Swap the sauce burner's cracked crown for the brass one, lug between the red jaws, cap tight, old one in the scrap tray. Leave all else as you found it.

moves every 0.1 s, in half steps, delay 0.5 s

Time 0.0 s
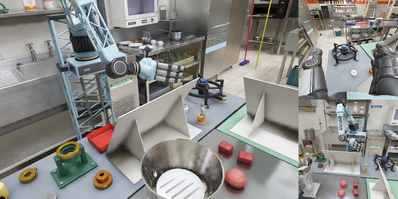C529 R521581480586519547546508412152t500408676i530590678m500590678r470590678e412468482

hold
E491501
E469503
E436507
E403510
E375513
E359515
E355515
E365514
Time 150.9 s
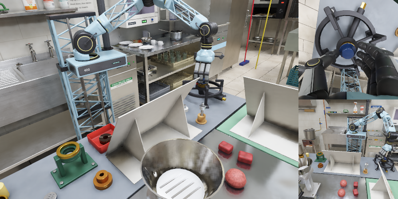C529 R576614522497600492461492408051t500462676i530535678m500536678r470535678e496496594

R500498500500412500500e485468454
R499498497500412500500
R499498497500412500500
R498498499502412501500e485478446
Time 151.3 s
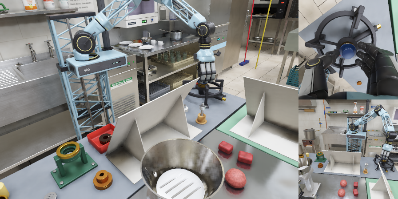C529 R576614522502600492525492404050t500462676i530535678m500535678r470535678e493488587

R500498500502410501500
R500500500500410500500
R501498498501410498500e487488447
R498498499500408500500
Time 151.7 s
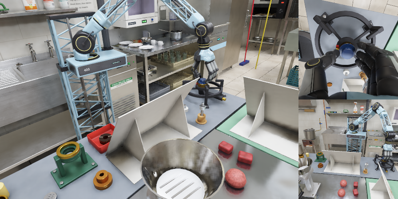C529 R576614522506600495579492439050t500462676i530535678m500535678r470535678e489481577

R498500499500406500500
R500498500502406501500
R501498498502406501500e497502450
R501498498500406500500
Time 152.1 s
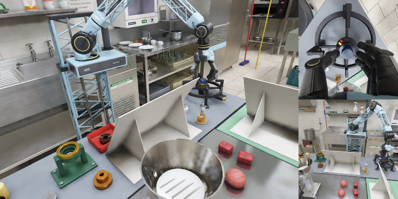C529 R576614522507600500600493502050t500462676i530535678m500535678r470535678e487477565

R500500500500404500500
R498500499500402500500
R499500497500402500500e498510463
R500500500500402500500
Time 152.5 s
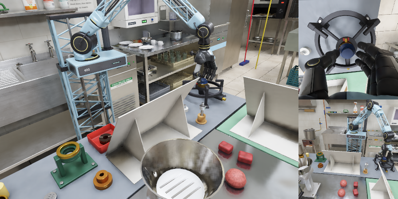C529 R576614522505600505575493566050t500462676i530535678m500535678r470535678e485476554

R502502501500402500500t500504500i500496500m500496500r500497500
R501504496500402500500t500508500i500493500m500493500r500493500
R504504495500420500500t500511500i500490500m500490500r500490500
R506502494500458500500t500512500i500489500m500489500r500489500e507510492
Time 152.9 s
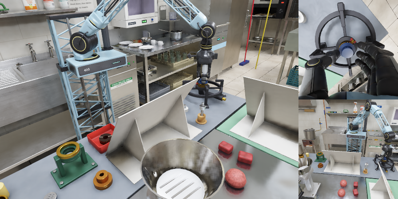C529 R576613522501600508512492599050t500462676i530535678m500535678r470535678e484477544

R505504493500508500500t500502499i500499500m500499500r500501500
R500504494500560500500t500508497i500498499m500494498r500499499
R496504492500594500500t500517492i500494497m500487495r500494497
R495500496500604500500t500525489i500488495m500482494r500488496
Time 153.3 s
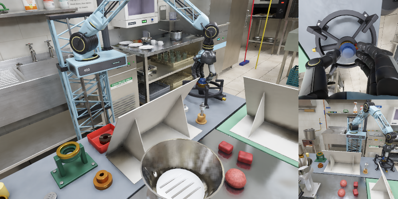C529 R576614522495600506442492581044t500465676i530532678m500532678r470532678e484480536

R494500498500604500500t500521490m500481494e498486540
R493498502500602500500t500523491i500491498m500476494r500491498
R494498504498600499500m500474493
R494498506498598499500m500473493r500496499
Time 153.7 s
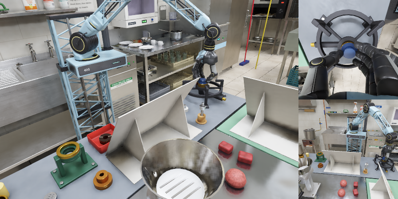C529 R576615521495600506442492581035t500474675i530525678m500532679r470526678e485481536

R495500507500598500500t500522491i500497500m500472493r500497500e502490554
R497500508500596500500e504494559
R499500510500596500500e506498561
R501500509500596500500t500518493i500501501m500476494r500501501
